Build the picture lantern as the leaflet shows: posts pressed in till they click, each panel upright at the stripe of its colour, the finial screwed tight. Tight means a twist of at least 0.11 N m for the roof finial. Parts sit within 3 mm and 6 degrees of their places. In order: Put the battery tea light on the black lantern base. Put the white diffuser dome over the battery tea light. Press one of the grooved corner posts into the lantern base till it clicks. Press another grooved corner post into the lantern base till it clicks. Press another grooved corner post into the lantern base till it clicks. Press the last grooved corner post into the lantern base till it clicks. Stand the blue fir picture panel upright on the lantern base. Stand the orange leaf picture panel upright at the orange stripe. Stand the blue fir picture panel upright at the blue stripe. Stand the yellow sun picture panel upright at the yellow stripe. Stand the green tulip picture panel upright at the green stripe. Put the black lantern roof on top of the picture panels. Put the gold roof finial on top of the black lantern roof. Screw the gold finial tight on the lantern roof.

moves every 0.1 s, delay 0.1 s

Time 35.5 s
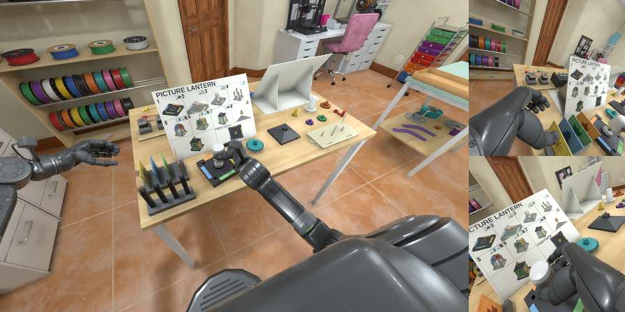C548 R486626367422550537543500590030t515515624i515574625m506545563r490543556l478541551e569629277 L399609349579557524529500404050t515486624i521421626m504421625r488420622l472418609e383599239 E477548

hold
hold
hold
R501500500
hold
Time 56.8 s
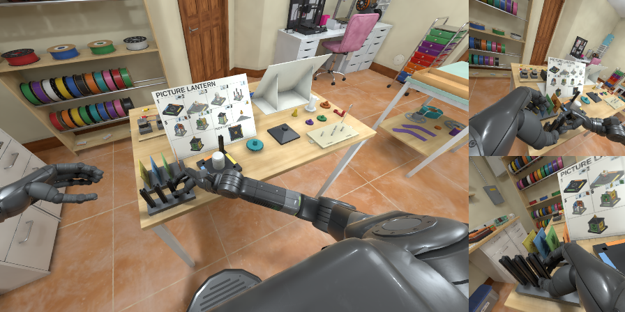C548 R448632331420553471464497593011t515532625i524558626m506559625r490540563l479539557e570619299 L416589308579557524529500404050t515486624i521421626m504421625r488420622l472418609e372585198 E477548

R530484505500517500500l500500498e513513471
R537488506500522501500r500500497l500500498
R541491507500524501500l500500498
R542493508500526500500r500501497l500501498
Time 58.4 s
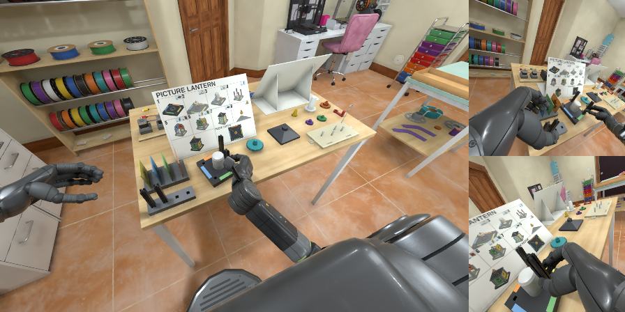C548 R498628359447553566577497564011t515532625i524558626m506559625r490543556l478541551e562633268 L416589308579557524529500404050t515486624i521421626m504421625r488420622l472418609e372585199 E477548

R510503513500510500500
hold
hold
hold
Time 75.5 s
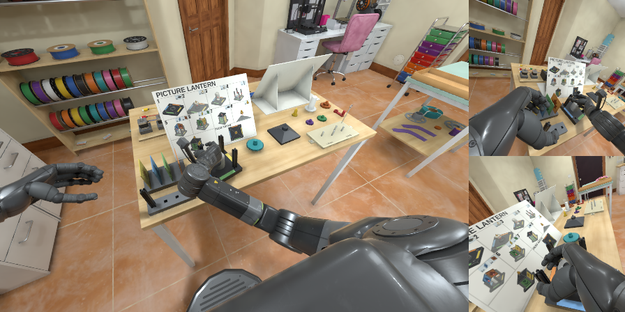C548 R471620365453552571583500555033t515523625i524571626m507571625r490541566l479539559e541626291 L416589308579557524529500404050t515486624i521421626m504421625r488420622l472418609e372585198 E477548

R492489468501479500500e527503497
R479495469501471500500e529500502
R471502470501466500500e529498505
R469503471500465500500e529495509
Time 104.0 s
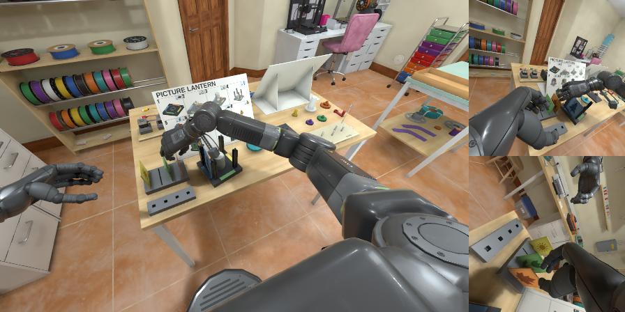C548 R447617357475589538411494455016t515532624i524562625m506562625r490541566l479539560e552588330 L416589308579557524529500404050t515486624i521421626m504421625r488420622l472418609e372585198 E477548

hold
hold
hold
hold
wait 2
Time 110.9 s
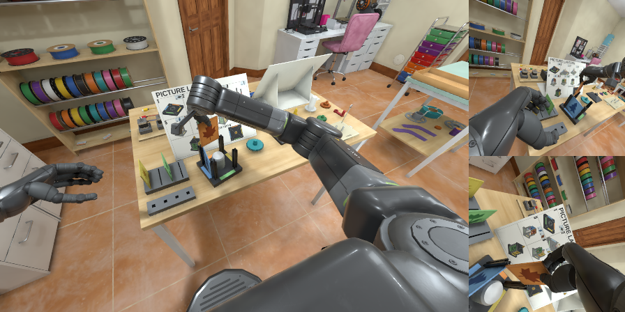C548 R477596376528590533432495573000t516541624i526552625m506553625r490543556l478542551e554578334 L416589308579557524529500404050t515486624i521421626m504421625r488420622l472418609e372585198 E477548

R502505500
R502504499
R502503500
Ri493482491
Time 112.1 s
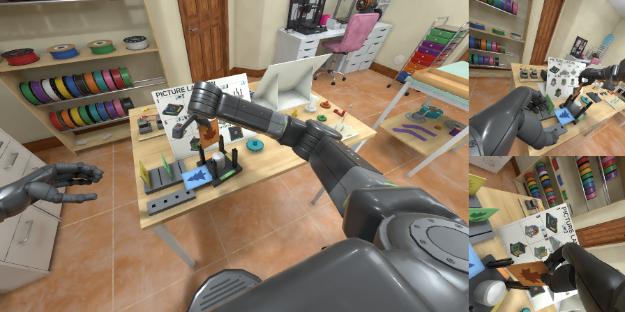C548 R477601376528590533432495573000t515541624i523553625m506553626r490543556l478542551e555580333 L416589308579557524529500404050t515486624i521421626m504421625r488420622l472418609e372585198 E477548

R502526500
R502528500
R502527500
R502527500
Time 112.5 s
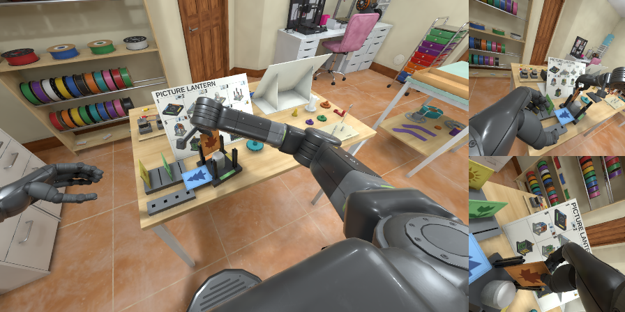C548 R477611376528590533432495573000t514541624i523552625m506554626r490543556l478542551e556585331 L416589308579557524529500404050t515486624i521421626m504421625r488420622l472418609e372585198 E477548

R501525500t506532483i497483492m499482489
R502522501
R502514502501500500500
R503510502
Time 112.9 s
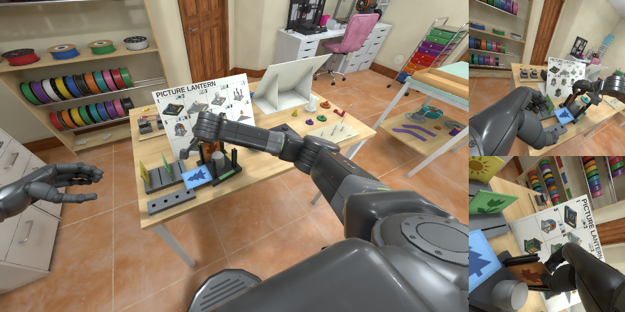C548 R477620376528590533431495573000t514541624i519553625m506553625r490543556l478542551e557589329 L416589308579557524529500404050t515486624i521421626m504421625r488420622l472418609e372585199 E477548

R503508502
hold
hold
hold
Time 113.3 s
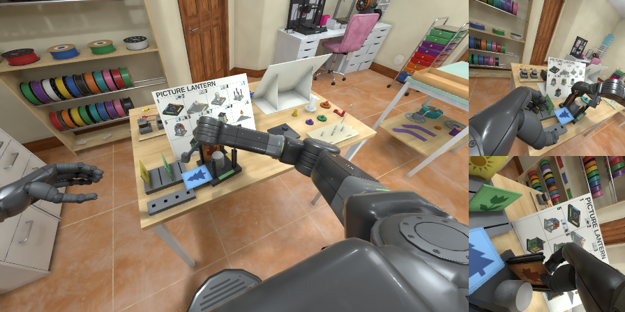C548 R477622376528590534431494572000t514541624i519553625m505553625r490543556l478542551e557590328 L416589308579557524529500404050t515486624i521421626m504421625r488420622l472418609e372585199 E477548

Rt504525489i501486494m500487493
R502499501t501509497i501496498m500495498
Rt499500500i499501500m499500500
Rt498499500m497501500
Rt499499499i499502500m499502499
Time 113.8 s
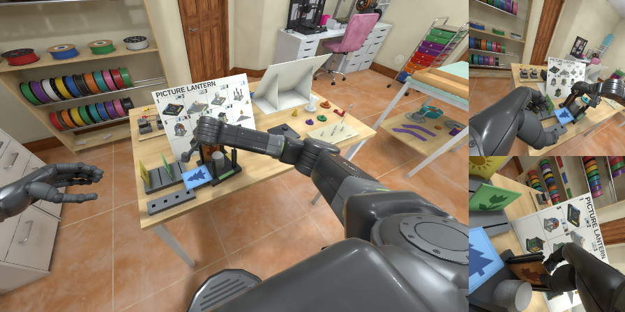C548 R477622376528590534431494573000t515539625i520554625m507554626r490543556l478542551e557590328 L416589308579557524529500404050t515486624i521421626m504421625r488420622l472418609e372585198 E477548

Rt499499500i499502500m499502500
Rt500495500i499506500m499506500r500499501l500499501
Rt500493500i501507500m500507500r500500503
Ri503505500r500499504l500499504
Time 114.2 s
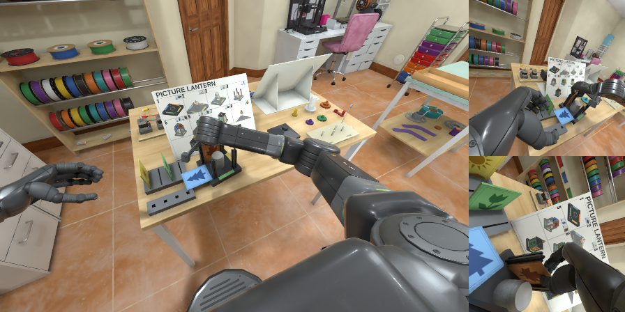C548 R477622376528590534432494573008t514535624i519558625m505558625r490543557l478541551e557590328 L416589308579557524529500404050t515486624i521421626m504421625r488420622l472418609e372585198 E477548

Rt500497500i503503500r500497505
Ri503501500r500498506l501499506
R501498499500499500500i502500500
R501498498501498500500t500501500r500501503l501499504
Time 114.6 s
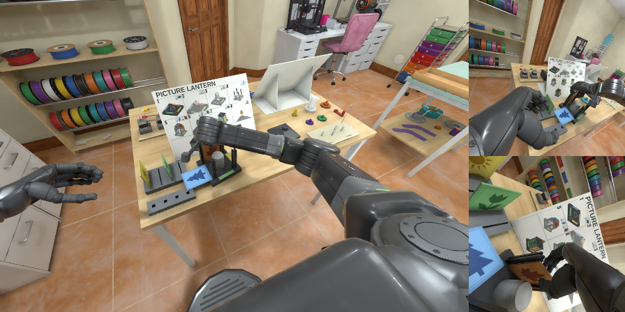C548 R477622376528590534431494573016t515531624i523562625m506562625r490540563l478540557e557590328 L416589308579557524529500404050t515486624i521421626m504421625r488420622l472418609e372585198 E477548

R501498498502497500500t500506500i500495500m500496500r500500502e503496501
hold
Rt500505500i500495500m500496500
Rt500505500i500495500m500496500
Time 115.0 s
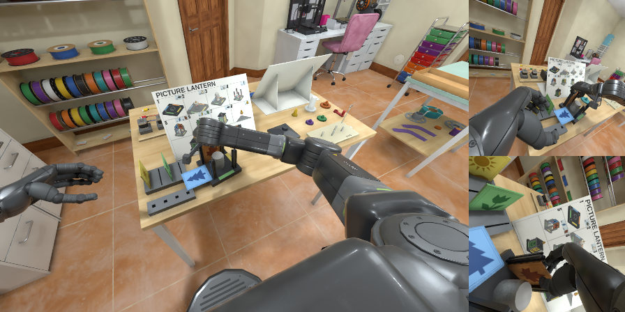C548 R476622376528589536429493570008t515536624i523558625m506559625r490540566l479539559e558590328 L416589308579557524529500404050t515486624i521421626m504421625r488420622l472418609e372585198 E477548

Rt500505500i500495500m500496500
Rt500505500i500495500m500496500
Rt500500499i500499500m500495500
R501499500t501509497i499496498m500497498
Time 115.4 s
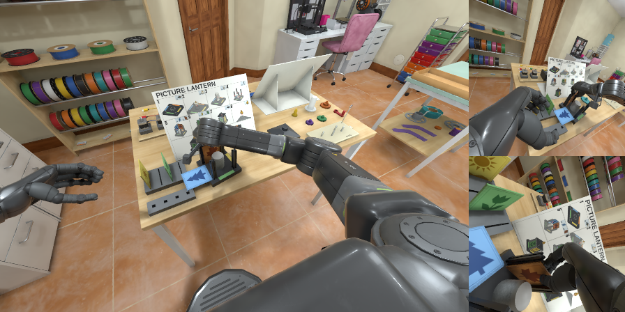C548 R476622376528589536429493571000t515539625i524554626m506555626r490540566l479539559e558590329 L416589308579557524529500404050t515486624i521421626m504421625r488420622l472418609e372585198 E477548

Rt503522491i497490495m500492495r500500498l500501498
Rt505534483i496484492m499488492r500500497l501500497
Rt505535482i496483492m499486492l501500497
Rt505533482r500500497l501500498
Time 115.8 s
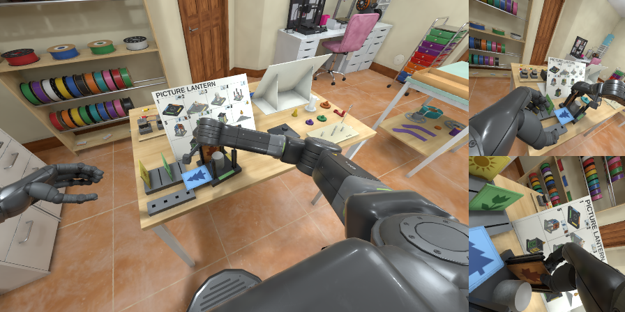C548 R476622376528589536429493571000t514542624i522553625m505554625r490540564l479539557e558590328 L416589308579557524529500404050t515486624i521421626m504421625r488420622l472418609e372585198 E477548

Rr500500497l500500498
Rm497485491l500500498
Rr500500497l500500498
R501497499
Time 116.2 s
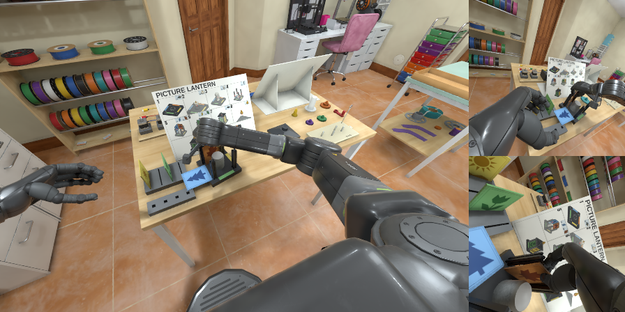C548 R476622376528589536429493570000t515542624i525552625m508555625r490540561l479539555e558590328 L416589308579557524529500404050t515486624i521421626m504421625r488420622l472418609e372585198 E477548

R501489499r500501497l500501498
R501480499
R501471500
R502467500m498484491r499501498l500501499
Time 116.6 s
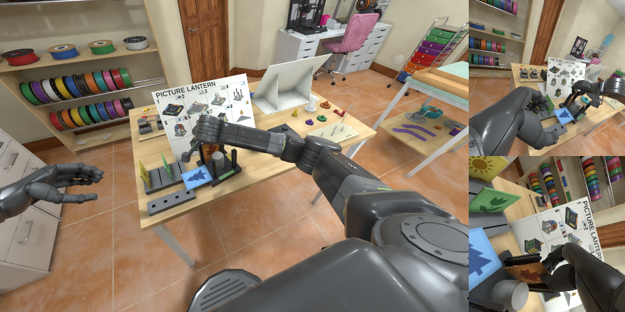C548 R476617376528589536429493570000t515542624i525552625m507555625r490541558l479540552e557587330 L416589308579557524529500404050t515486624i521421626m504421625r488420622l472418609e372585198 E477548

R501464500
R502464499
R501464499t506532483r500502499l500501499
R501465499
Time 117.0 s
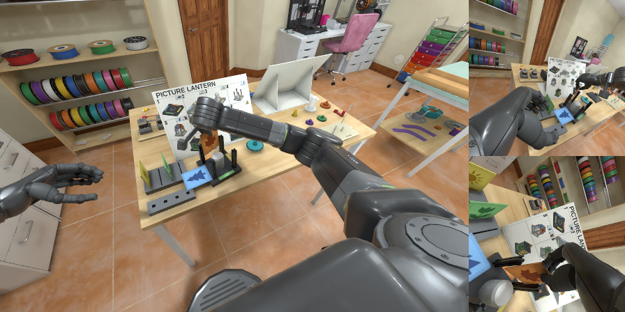C548 R476604376528589536429493570000t515542624i525552625m505555625r490542556l478541551e556582332 L416589308579557524529500404050t515486624i521421626m504421625r488420622l472418609e372585198 E477548

R501469500
R502475500
R502484500
hold
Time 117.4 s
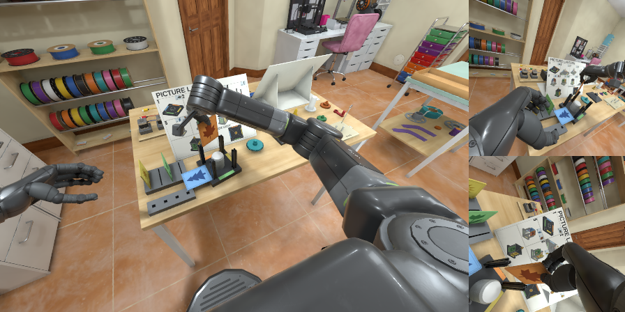C548 R476593376528589536429493571000t515542624i525552625m505555625r490543556l478542551e554577334 L416589308579557524529500404050t515486624i521421626m504421625r488420622l472418609e372585198 E477548

hold
hold
R501500500501503500500e499497501
R501501500501505501500
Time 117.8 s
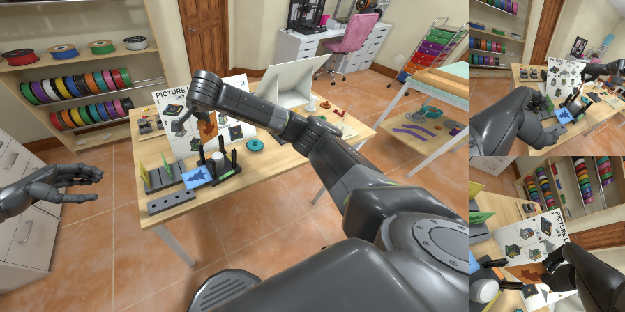C548 R476592376528589536430493571000t515542624i525552625m505555625r490543556l478542551e554577334 L416589308579557524529500404050t515486624i521421626m504421625r488420622l472418609e372585198 E477548

R502502500502509501500
R502503501502511502500
R501503502503513502500
R502503502503513502500
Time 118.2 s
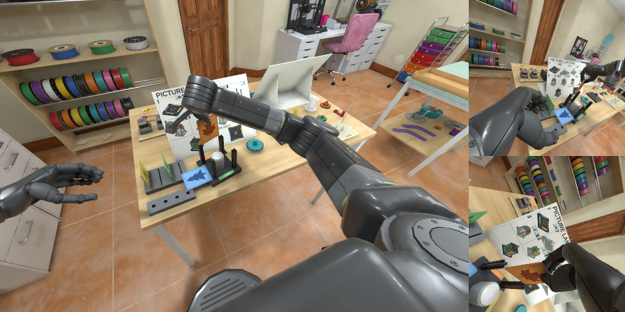C548 R477593377531589534441490580000t515542624i525552625m505555625r490543556l478542551e551577334 L416589308579557524529500404050t515486624i521421626m504421625r488420622l472418609e372585198 E477548

R501502501502510501500
R502501500502507501500
Ri494483491
hold
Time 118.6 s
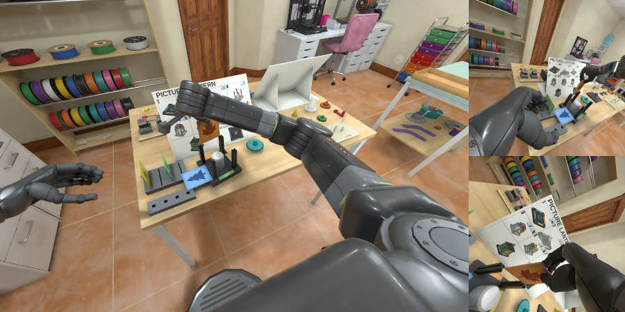C548 R477594377533588533450487586000t515542624i525553625m505555625r490543556l478542551e548578334 L416589308579557524529500404050t515486624i521421626m504421625r488420622l472418609e372585198 E477548

hold
R501500500499499500500
R501500500498497500500
R501500500
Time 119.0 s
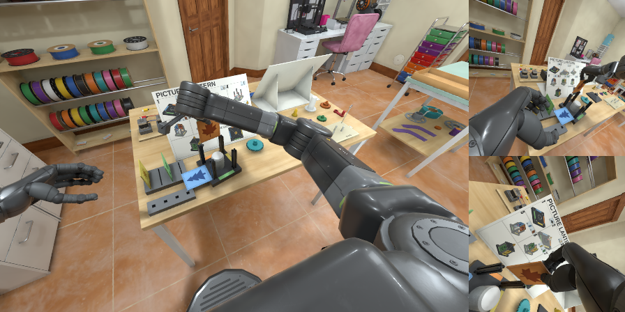C548 R477595377533589533449488585000t514542624i522553625m505554625r490543556l478542551e548578334 L416589308579557524529500404050t515486624i521421626m504421625r488420622l472418609e372585198 E477548

R502501500
R502503499
R502504499
R501504499
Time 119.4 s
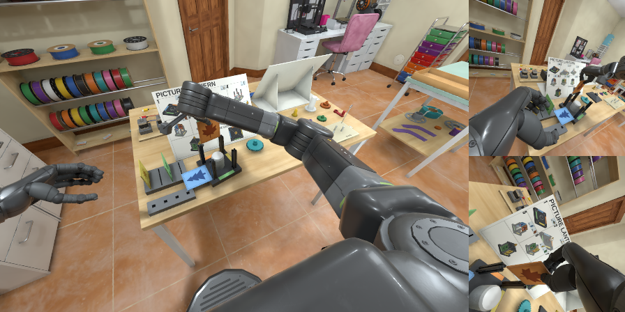C548 R477596377533589533448488584000t514542624i522553625m505554625r490543556l478542551e549579333 L416589308579557524529500404050t515486624i521421626m504421625r488420622l472418609e372585198 E477548

R501504500
R501503499
R502503499
hold
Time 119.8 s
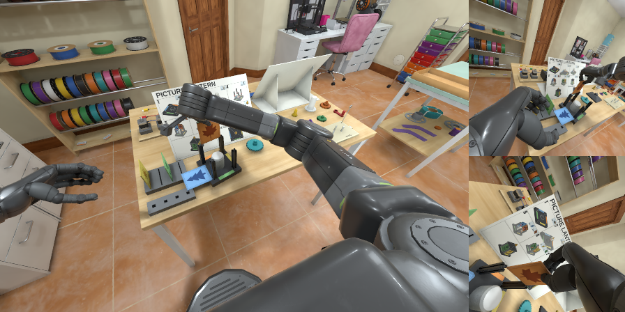C548 R477596377532589533448488584000t514542624i522553625m505554625r490543556l478542551e549579334 L416589308579557524529500404050t515486624i521421626m504421625r488420622l472418609e372585198 E477548

hold
R501500500t507530485i498484493m500485492
R501497500t506526488i498486494m500487493
R501496500498497501500t505523490i497487495m500489494
R502495499497495501500t504522491
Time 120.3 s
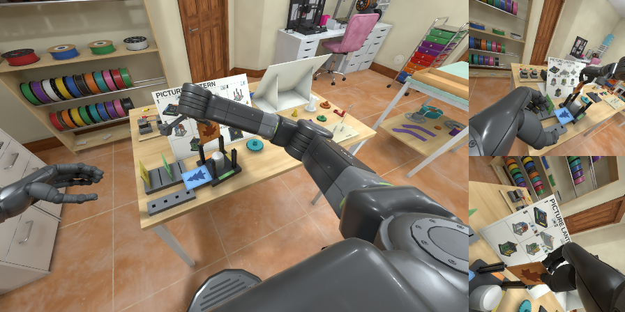C548 R477596377533589533448488584000t515541624i525553625m505554625r490543556l478542551e549579334 L416589308579557524529500404050t515486624i521421626m504421625r488420622l472418609e372585198 E477548

R502496499t504520492i496488495m500491495
R502497499t504520492i496489495
R501498500500500501500t504519492i497490495
Ri498490496m500492496
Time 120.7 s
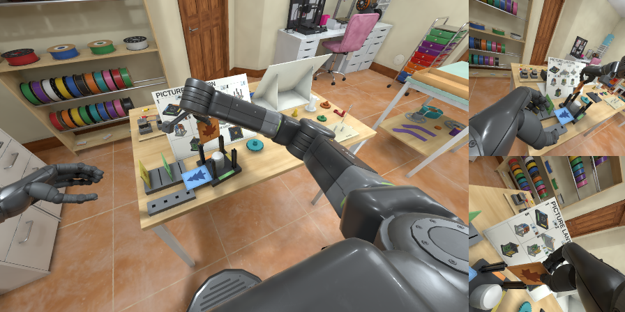C548 R476595377531590532444490582000t514541624i523553625m505554625r490543556l478542551e550579334 L416589308579557524529500404050t515486624i521421626m504421625r488420622l472418609e372585198 E477548

Rt504518493
hold
Rt504517493
R502499499
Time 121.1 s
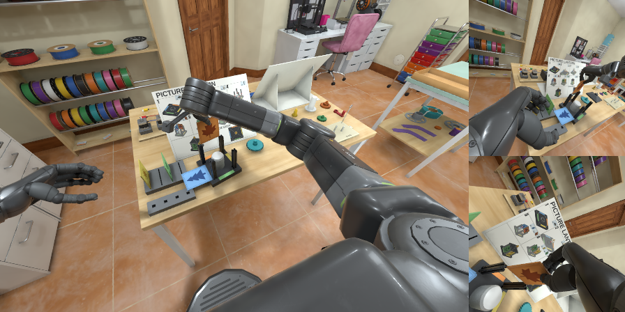C548 R476595377530590532444490582000t515541624i524553626m505554625r490543556l478542551e550579334 L416589308579557524529500404050t515486624i521421626m504421625r488420622l472418609e372585198 E477548

hold
R503499499
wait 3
R501499500499500500500
R501499500498501499500
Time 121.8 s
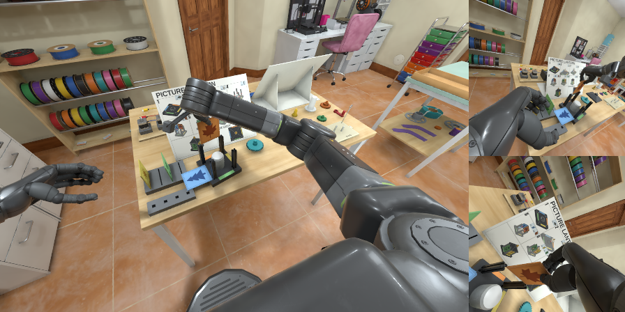C548 R477595377530590532444490582000t515541624i524553626m505554625r490543556l478542551e551579334 L416589308579557524529500404050t515486624i521421626m504421625r488420622l472418609e372585198 E477548

R501500500
R502501500
R502503500
R502504500
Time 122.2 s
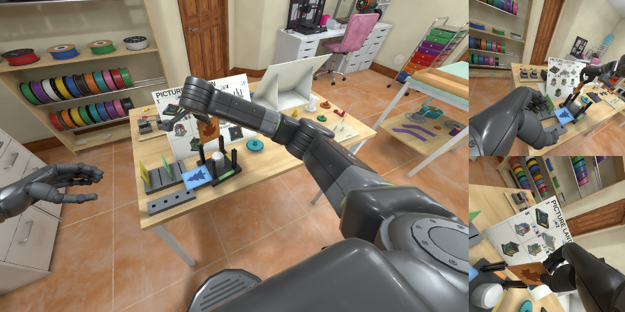C548 R477596377531590530445492583000t515541624i524553626m505554625r490543556l478542551e550579333 L416589308579557524529500404050t515486624i521421626m504421625r488420622l472418609e372585198 E477548

R502504499
R501504499
hold
Rt503517494m500493497
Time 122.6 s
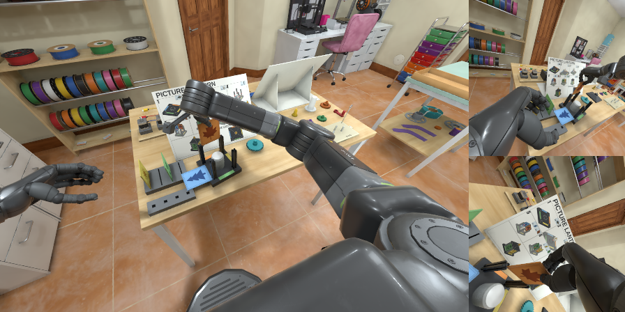C548 R477598377531590530445492583000t515541624i524553626m505554625r490543556l478542551e550580333 L416589308579557524529500404050t515486624i521421626m504421625r488420622l472418609e372585198 E477548

hold
hold
Rm500493496
R502500499
R502507499
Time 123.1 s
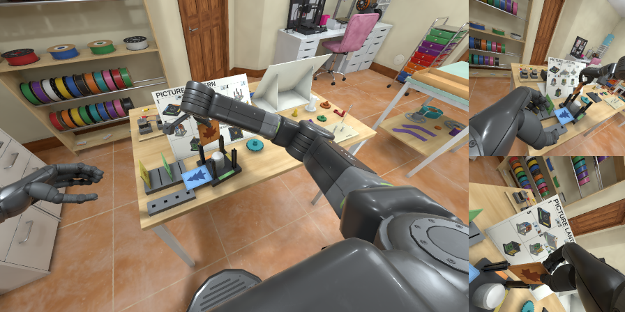C548 R477598377531590530445492583000t515541624i524553626m506554625r490543556l478542551e550580333 L416589308579557524529500404050t515486624i521421626m504421625r488420622l472418609e372585198 E477548

R502515500
R502522500
R502526500
R502528499e505510496
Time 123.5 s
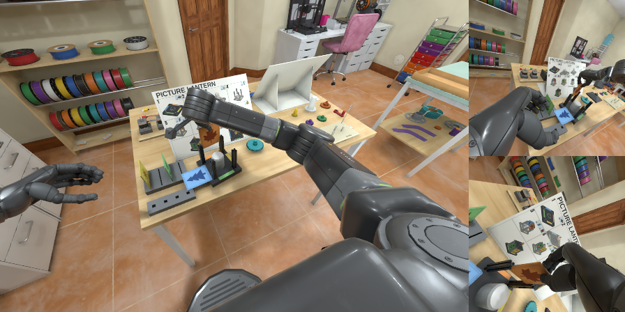C548 R477604377531590530445492583000t515541624i524553626m506554625r490543556l478542551e551584332 L416589308579557524529500404050t515486624i521421626m504421625r488420622l472418609e372585198 E477548

R502528499
R502526499
R501525499
R501520500
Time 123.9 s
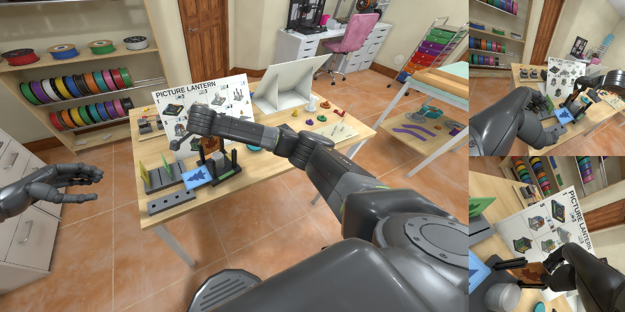C548 R477615377531590530445492583000t515541624i524553626m506554625r490543556l478542551e553588330 L416589308579557524529500404050t515486624i521421626m504421625r488420622l472418609e372585198 E477548

R501514499
R501509499
R502507499
R502504500
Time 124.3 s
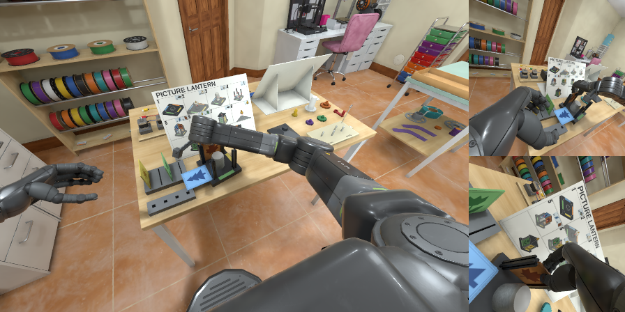C548 R477621377531590530445492583000t515541624i524553626m506554625r490543556l478542551e553590329 L416589308579557524529500404050t515486624i521421626m504421625r488420622l472418609e372585198 E477548

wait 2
R501499499t502513496i498492497m500495498
Rt501504499i499497499m500498499
Rt500499500i500501500m500501500
Rt500499500i500501500m500501500
Rt500498500i500502500m500502500
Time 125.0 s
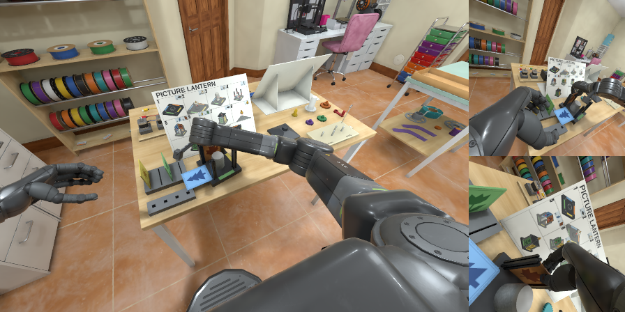C548 R477622377531590530445492583002t514539625i524555626m507556625r490543556l478542551e553590329 L416589308579557524529500404050t515486624i521421626m504421625r488420622l472418609e372585198 E477548

Rt500498500i500502500m500502500
Rt500494500i500506500m500506500r500499501l500499501
Rt501493499i500507499m500506500r500499502
Rm500504500r500498506l501498505
Rr500499504l501499503
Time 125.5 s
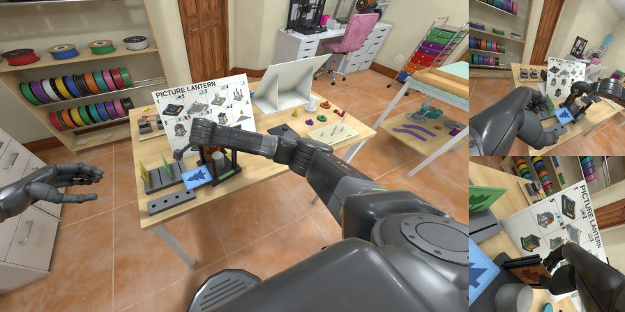C548 R477622377531590530445492583014t515533624i524561625m507562625r490542557l478541552e553590329 L416589308579557524529500404050t515486624i521421626m504421625r488420622l472418609e372585198 E477548

Rt500499500r500499506l501499506
Rr500499505
Rl500499504
R501498500
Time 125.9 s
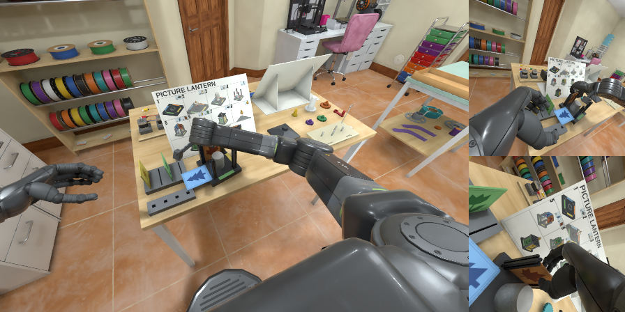C548 R477622377531590530445492583017t515531624i524563625m507562625r490540564l479539558e553590329 L416589308579557524529500404050t515486624i521421626m504421625r488420622l472418609e372585198 E477548

Rr500500501
hold
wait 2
Lt500503500i500496500m500499500r500501500
Lt500511501i501488501m500492501r500515494l501507500
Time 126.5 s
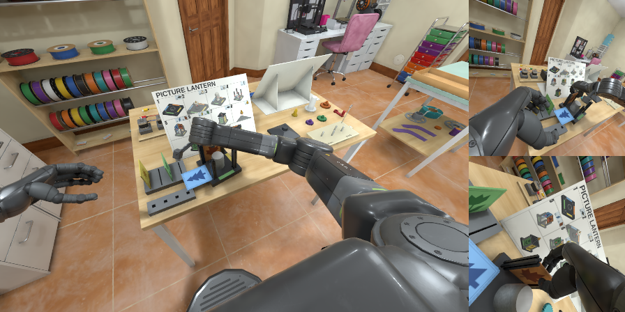C548 R477622377531590530445492583017t515531624i524563625m507562625r490540566l478539559e553590329 L416589308579557524529500404051t515486624i521420626m504420625r488420622l472418609e372585198 E477548

Lt500520500i502479500m501482501r501534477l504528492
Lt500521499i502480499m502477500r502536458l507542472
Lt500516498i502489499m502482499r503521456l505533456
Li501495498r502507472l502513463
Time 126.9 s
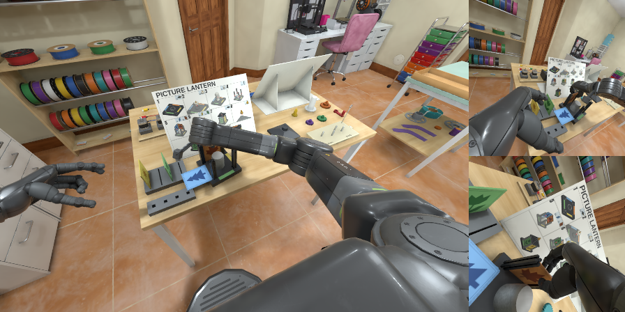C548 R477622377531590530445492583017t515531624i524563625m507562625r490540566l478539559e553590329 L416589308579557524529500404096t515509624i523397625m506397626r490459580l479461581e372585198 E477548

Lr500501490l500501480
Lr500500498
Lr500500496l501500497
Li500499500r500500498
Lr500500498
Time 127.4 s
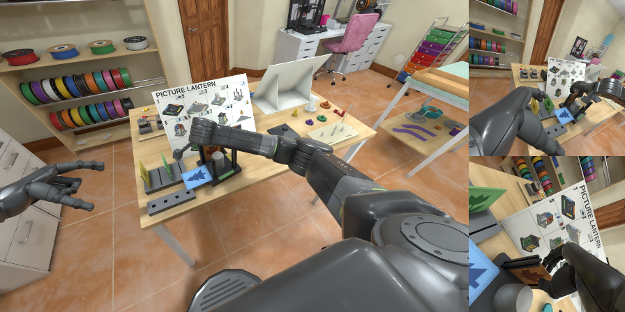C548 R477622377531590530445492583017t515531624i524563625m507562625r490540566l478539559e553590329 L416589308579557524529500404096t515512623i524394624m506394626r490460568l479461560e372585198 E477548

Lr500500499
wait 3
R498489496 L509499507499499503500
R497480495499501502500 L518501515497499507500
R505475499497504511500 L529507525495498512500
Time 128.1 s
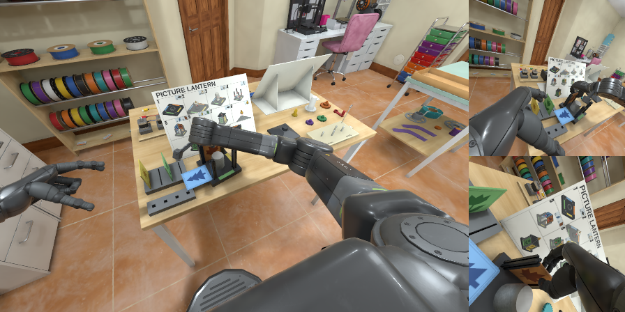C548 R476619376531590530445491583017t515531624i524563625m507562625r490540566l478539559e552589329 L417590309577559524529500404096t515512623i524394624m506394626r490460567l479461560e372586203 E477548

R520480507495509520500 L536515531493497516500
R532486514493512528500e543507492 L539524535493496519500
R538491518492514531500e549509487 L539530534493496519500
R540494519492515533500e551510482 L537534533493496519500
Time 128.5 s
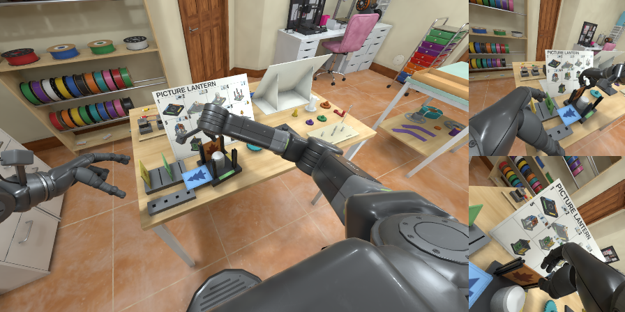C548 R482613379507598521459484590017t515531624i524563625m507562625r490540566l478539559e566591326 L430597321562576520533498406096t515512623i524394624m506394626r490460567l479461560e376594226 E477548

R540495518492515533500 L536534531493496519500
R539496518492515533500 L535535532492496520500
R539497518492515533500 L536536532492496519500
R539498518492515533500 L536536533492496519500
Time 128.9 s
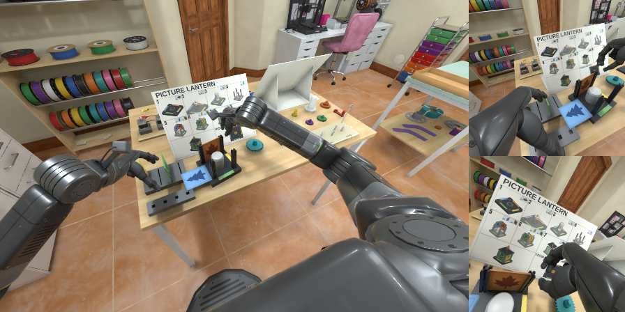C548 R496611386467594513486482597017t515531624i524563625m507562625r490540566l478539559e583595317 L443612333540591514538497408096t515512623i524394624m506394626r490460567l479461560e389600250 E477548

R538498518492514533500 L536536532493497519500
R537498517493514532500 L535535531493497519500
R534498515493514530500 L532534528494497517500
R527499511494512524500 L525527523495497514500
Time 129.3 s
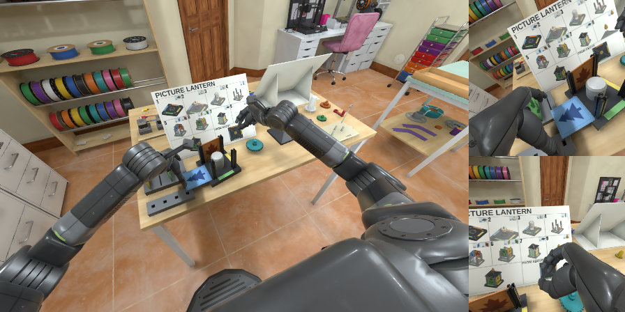C548 R509610393432572514512491599017t515531624i524563625m507562625r490540566l478539559e594598306 L456627346515599506543498410096t515512623i524394624m506394626r490460567l479461560e407601268 E477548

R518499507496508518500e511504487 L517520515496498510500
R509499503498504510500 L508510507
L502504501
hold
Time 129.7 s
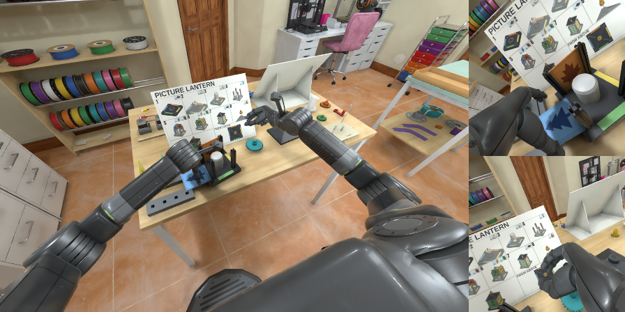C548 R515609396420557518522500597017t515531624i524563625m507562625r490540566l478539559e596599302 L461634351503600501545499411096t515512623i524394624m506394626r490460567l479461560e414600273 E477548

L499499499
hold
hold
hold
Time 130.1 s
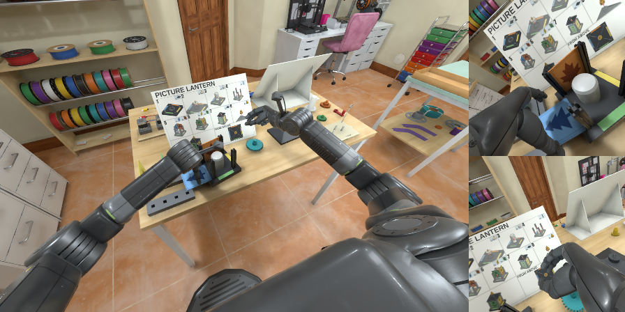C548 R515609396420557518522500597017t515531624i524563625m507562625r490540566l478539559e597599303 L461634351504600501545499411096t515512623i524394624m506394626r490460567l479461560e415600273 E477548

R498498498
R497498498
hold
hold
